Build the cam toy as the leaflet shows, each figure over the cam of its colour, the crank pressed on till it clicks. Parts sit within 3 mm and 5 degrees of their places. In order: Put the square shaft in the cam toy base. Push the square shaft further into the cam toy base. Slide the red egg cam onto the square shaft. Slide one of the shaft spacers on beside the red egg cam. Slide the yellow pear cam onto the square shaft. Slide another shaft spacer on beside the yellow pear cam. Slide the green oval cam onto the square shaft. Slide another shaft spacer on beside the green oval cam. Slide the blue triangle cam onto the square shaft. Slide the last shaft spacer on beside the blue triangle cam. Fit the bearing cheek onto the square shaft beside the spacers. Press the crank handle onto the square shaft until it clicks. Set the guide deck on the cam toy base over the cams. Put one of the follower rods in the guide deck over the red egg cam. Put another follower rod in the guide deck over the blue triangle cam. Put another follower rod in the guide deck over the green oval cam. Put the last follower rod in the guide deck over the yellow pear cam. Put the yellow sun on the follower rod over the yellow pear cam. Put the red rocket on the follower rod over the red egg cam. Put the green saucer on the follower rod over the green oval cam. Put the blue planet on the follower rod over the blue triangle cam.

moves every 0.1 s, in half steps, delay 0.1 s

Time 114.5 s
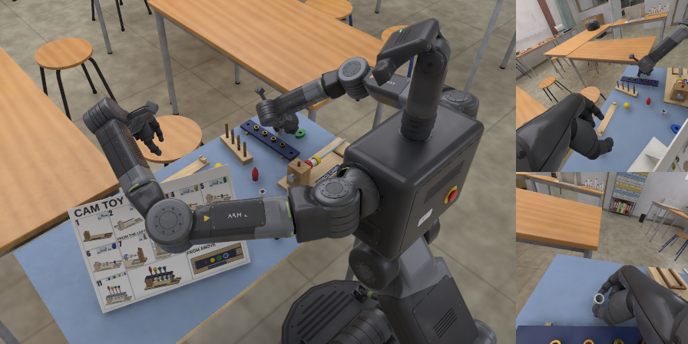C545 R519778577483592536590499545009t515530624i515564625m506543574r490540566l479539560e572697539 L432708477533594502505500400023t515479624i515427625m506457574r490460566l478461560e456685392

Rt501511497i501490497m500500497r500500497
Rm500500497r500500497l501501497
Rt501510497m500500497r500500497l501500497
Rm500500497r500500497l500500498
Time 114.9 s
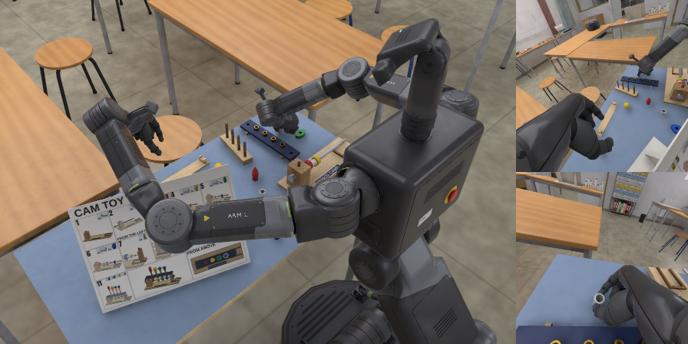C545 R519778577483592536590499544006t515531624i515562625m507544571r490540562l479540556e572697539 L432708477533594502505500400023t515479624i515427625m506457574r490460566l478461560e456685392

R502496500m500500497r500500497l500500498
R504494499
R504486499i502490497m500500497r500501497l500501498
R502474500
